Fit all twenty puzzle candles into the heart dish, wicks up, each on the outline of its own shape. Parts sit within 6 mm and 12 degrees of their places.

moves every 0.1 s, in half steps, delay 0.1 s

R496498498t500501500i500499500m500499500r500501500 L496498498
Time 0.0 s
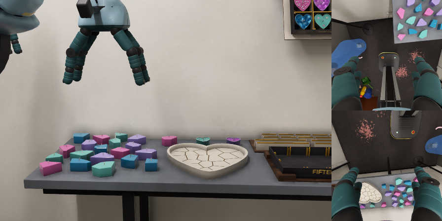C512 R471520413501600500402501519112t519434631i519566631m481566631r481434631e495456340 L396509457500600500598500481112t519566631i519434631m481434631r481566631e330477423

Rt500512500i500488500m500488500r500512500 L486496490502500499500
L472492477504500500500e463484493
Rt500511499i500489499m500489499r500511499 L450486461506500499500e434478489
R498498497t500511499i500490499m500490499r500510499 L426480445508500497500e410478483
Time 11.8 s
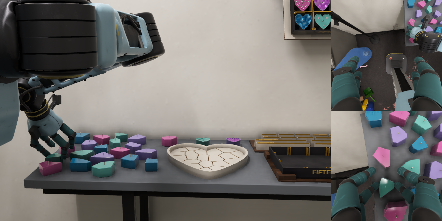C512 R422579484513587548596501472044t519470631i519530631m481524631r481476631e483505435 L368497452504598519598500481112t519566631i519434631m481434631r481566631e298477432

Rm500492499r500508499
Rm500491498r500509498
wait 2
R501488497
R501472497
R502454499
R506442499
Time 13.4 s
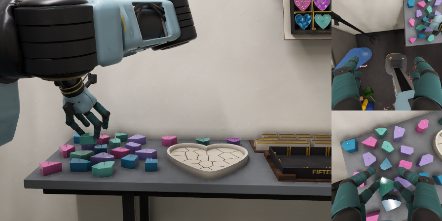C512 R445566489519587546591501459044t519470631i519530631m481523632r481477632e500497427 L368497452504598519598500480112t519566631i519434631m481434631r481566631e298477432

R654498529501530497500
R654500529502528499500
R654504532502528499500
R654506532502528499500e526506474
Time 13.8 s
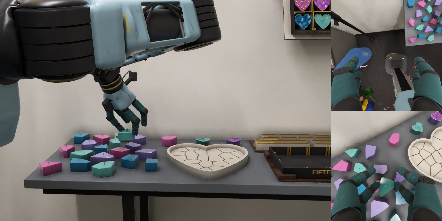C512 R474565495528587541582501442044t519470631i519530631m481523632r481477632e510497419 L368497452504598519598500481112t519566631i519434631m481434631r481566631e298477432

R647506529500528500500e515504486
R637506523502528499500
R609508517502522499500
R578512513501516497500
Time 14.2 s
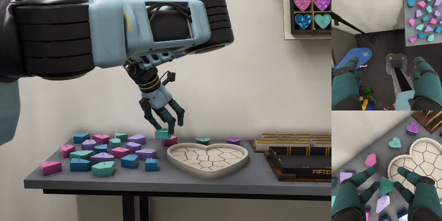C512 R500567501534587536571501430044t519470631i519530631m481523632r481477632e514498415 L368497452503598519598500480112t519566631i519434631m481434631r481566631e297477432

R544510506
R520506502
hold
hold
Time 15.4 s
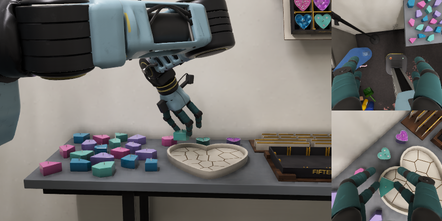C512 R510569503537586534566501425044t519470631i519530631m481523632r481477632e514500415 L368497452503598519598500481112t519566631i519434631m481434631r481566631e297477432

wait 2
R499514494500502500500
R497528492500504500500
R497534492
R497530495
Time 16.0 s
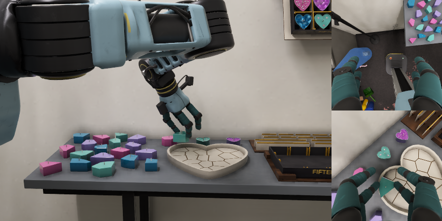C512 R510570503538586533566501425044t519470631i519530631m481523632r481477632e514501415 L368497452503598519598500481112t519566631i519434631m481434631r481566631e297477432

R499524498
R500518500
R500512500
hold
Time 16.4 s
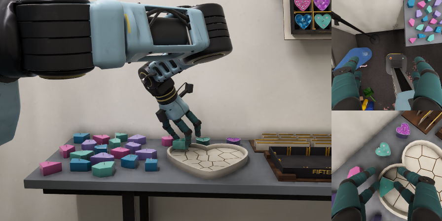C512 R510575502538587533565501424044t519470631i519530631m481523632r481477632e513503416 L368497452503598519598500481112t519566631i519434631m481434631r481566631e297477432

hold
hold
Rm500506500r500494500
Rm500510500r500490500
Rm500511500r500489500
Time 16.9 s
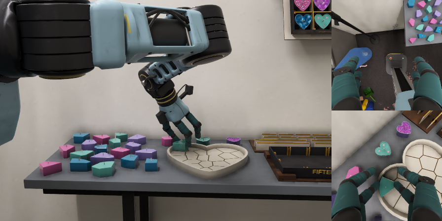C512 R510576503538587533565501424044t519470631i519530631m481524632r481476632e513503416 L368497452503598519598500481112t519566631i519434631m481434631r481566631e297477432

Rm500505500r500495500
Rm500499499r500501499
Rm500496499r500504499
hold
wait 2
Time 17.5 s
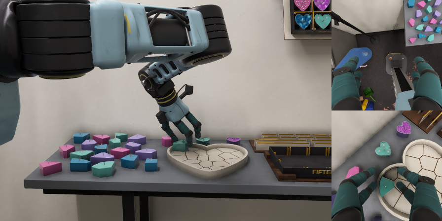C512 R510576503538587533565501424044t519470631i519530631m481529631r481471631e513503416 L368497452503598519598500481112t519566631i519434631m481434631r481566631e297477432

R499488498r500501500
R499476498
R499462498
R496454498
R475452494
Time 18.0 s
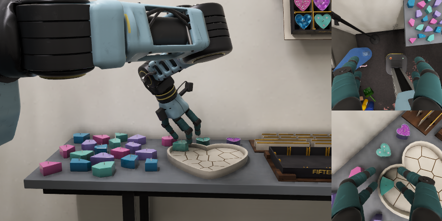C512 R510574503538587533565501424044t519470631i519530631m481529631r481471631e513502416 L368497452503598519598500481112t519566631i519434631m481434631r481566631e297477432

R449454489500498500500
R414464483500496500500
R389476477500494500500
R374490475500494500500e472486527
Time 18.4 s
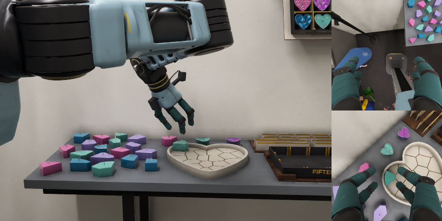C512 R505566502538586533565501424044t519470631i519530631m481529631r481471631e513499416 L368497452503598519598500481112t519566631i519434631m481434631r481566631e297477432

R368498473500494500500
R367506474500494500500
R369514478498494501500
R394532481498494501500
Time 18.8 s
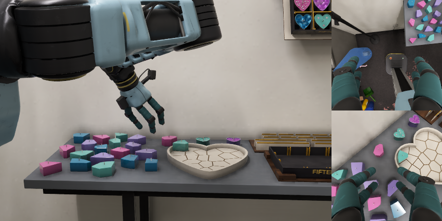C512 R484565498537586535568501427044t519470631i519530631m481529631r481471631e508497421 L368497452503598519598500481112t519566631i519434631m481434631r481566631e298477432

R425548485
R459542490
hold
hold
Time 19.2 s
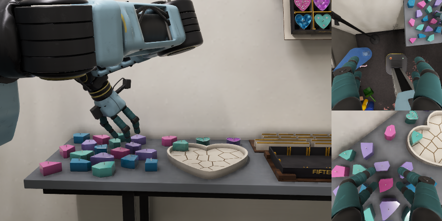C512 R466571495536586535570500429044t519470631i519530631m481529631r481471631e501500426 L368497452503598519598500481112t519566631i519434631m481434631r481566631e298477432

hold
hold
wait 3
R503500498
hold
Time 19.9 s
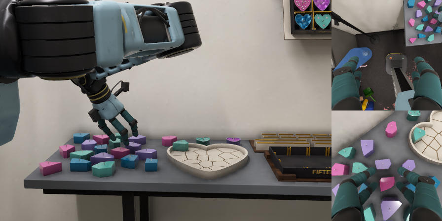C512 R465572495535587536570501429044t519470631i519530631m481529631r481471631e501501427 L368497452503598519598500481112t519566631i519434631m481434631r481566631e298477432

hold
hold
R501516497500498500500t500497500i500503500m500504500r500495500
R501532497
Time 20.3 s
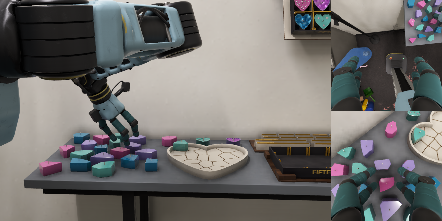C512 R466572495535587536570501429044t519470631i519530631m481529631r481471631e501501426 L368497452503598519598500481112t519566631i519434631m481434631r481566631e298477432

R501540497r500496500
R499536498
R501524497
hold
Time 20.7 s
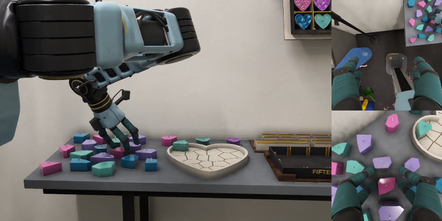C512 R465579495535587536571500429049t519467631i519532631m481532631r481467631e500503427 L368497452503598519598500481112t519566631i519434631m481434631r481566631e298477432

hold
hold
Rm500493500r500507500
hold
hold
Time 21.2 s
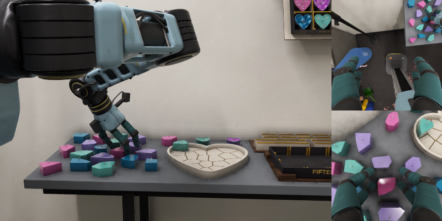C512 R466580495535587536571501429049t519467631i519532631m481531631r481468631e500504427 L368497452503598519598500481112t519566631i519434631m481434631r481566631e298477432

hold
Rm500496500r500504500
Rm500494499r500507499
Rm500492499r500508499
Rm500491498r500510498
Rm500490498r500511498
Rm500489497
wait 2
R500486500
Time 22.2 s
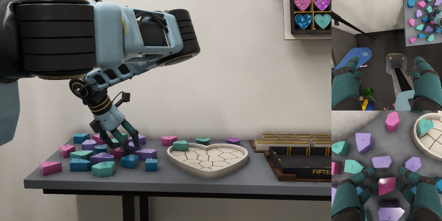C512 R466580495535587536571501429049t519467631i519532631m481527631r481474631e500504427 L368497452503598519598500481112t519566631i519434631m481434631r481566631e298477432

R500470500
R501452497
R506442494
R527442483500504500500
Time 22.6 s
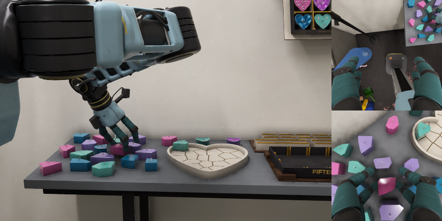C512 R465576495535587536571501429049t519467631i519532631m481526631r481473632e500502427 L368497452503598519598500481112t519566631i519434631m481434631r481566631e298477432

R555448468500508500500
R592462448500516500500e566474443
R618474432500520500500
R634484419500522500500
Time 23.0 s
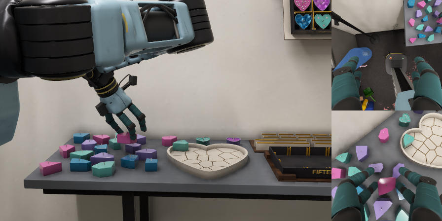C512 R473567491536586535568501427049t519467631i519532631m481526631r481473632e508498421 L368497452504598519598500480112t519566631i519434631m481434631r481566631e297477432

R639492416499524498500
R639500416499524498500
R636506420497524499500
R636508420497524499500
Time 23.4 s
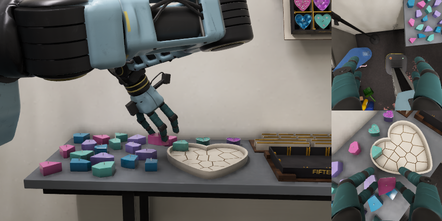C512 R493565479540586531559502420049t519467631i519533631m481526631r481473632e522497404 L368497452504598519598500480112t519566631i519434631m481434631r481566631e297477432

R632508421499524498500
R607512434499520498500
R576516453499514498500
R540512473
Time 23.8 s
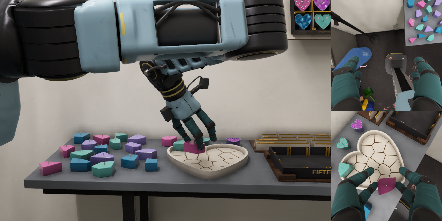C512 R516566466543587525548501412049t519467631i519533631m481526631r481473632e529500386 L368497452504598519598500480112t519566631i519434631m481434631r481566631e297477432

R516506488
hold
hold
hold
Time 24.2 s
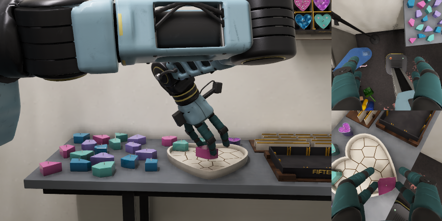C512 R523568462545587523544501410049t519467631i519533631m481526631r481473632e530501382 L368497452503598519598500481112t519566631i519434631m481434631r481566631e297477432

hold
hold
hold
R497498499
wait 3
R499518498500498500500e497494507
R498536497e500500507
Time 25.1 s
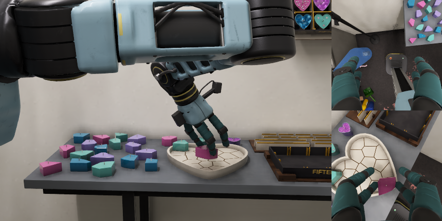C512 R523569462545587523544501410049t519467631i519533631m481526631r481473632e530501383 L368497452503598519598500481112t519566631i519434631m481434631r481566631e297477432

R499540498
R499534498501498502500
R498526497
R497520492
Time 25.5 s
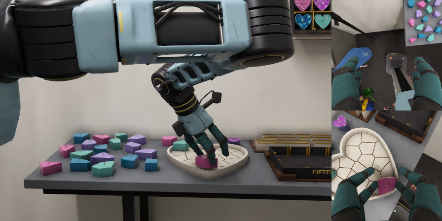C512 R523575462544587523545501411049t519467631i519533631m481526631r481473632e530501384 L368497452503598519598500481112t519566631i519434631m481434631r481566631e297477432

R499512494
hold
hold
R499500498m500507500r500493500
Rm500512500r500488500
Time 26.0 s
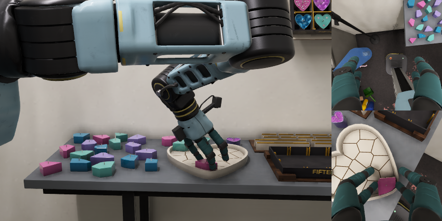C512 R523577461544587523546501411049t519467631i519533631m481526631r481473632e530502384 L368497452503598519598500481112t519566631i519434631m481434631r481566631e297477432

Rm500513500r500488499
Rm500511500r500493500
Rm500501500r500501500
Rm500496500r500504500
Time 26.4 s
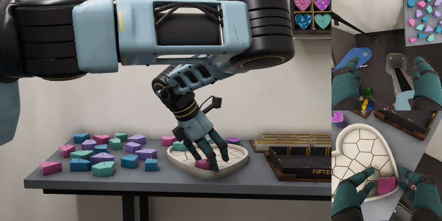C512 R523577461544587523546501411049t519467631i519533631m481538631r481462631e530502384 L368497452503598519598500481112t519566631i519434631m481434631r481566631e297477432

Rm500494500r500505500
hold
hold
hold
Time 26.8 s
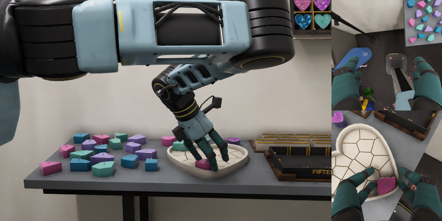C512 R523577461544587523546501411049t519467631i519533631m481533631r481467632e530502384 L368497452503598519598500481112t519566631i519434631m481434631r481566631e298477432

R498488497
R498476497
R498462497
R496454498
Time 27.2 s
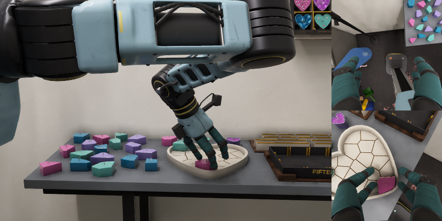C512 R523575461544587524546501411049t519467631i519533631m481533631r481467632e530502383 L368497452503598519598500481112t519566631i519434631m481434631r481566631e297477432

R474452507
R445454518
R413462530499498498500
R389472538e470476592
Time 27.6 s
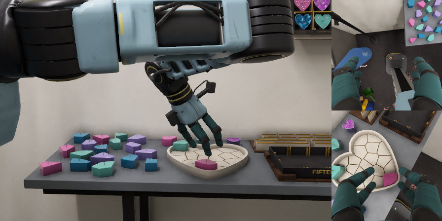C512 R518567463544587524546501411049t519467631i519533631m481533631r481467632e530500384 L368497452503598519598501481112t519566631i519434631m481434631r481566631e298477432

R371484542500496500500
R360490544
R357492546500496500500
R356492545
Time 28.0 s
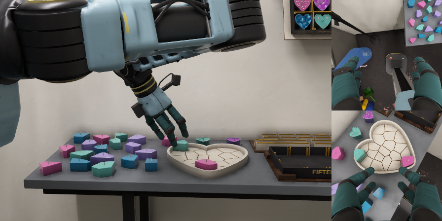C512 R496565470544586524547501412049t519467631i519533631m481533631r481467632e524497400 L368497452503598519598500481112t519566631i519434631m481434631r481566631e298477432

R356494545500496500500
R354498546501496502500
R356502545501496502500e397504592
R358506544501496502500e391504582
